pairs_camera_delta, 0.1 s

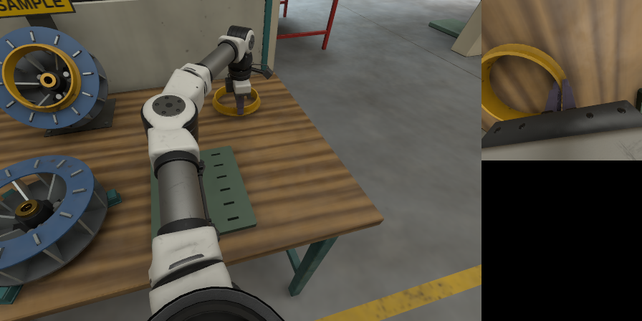R -2 -172 805, 0 68 73, 17 72 -67, 5. Base. Camera 500, 0 -68 -73

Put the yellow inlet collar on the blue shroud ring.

position x=+0 y=-6 z=-7 rotation rx=-0.1 ry=-0.2 rz=-0.2 grip=-5 | base forward=+0 left=+0 turn_left=+0.0
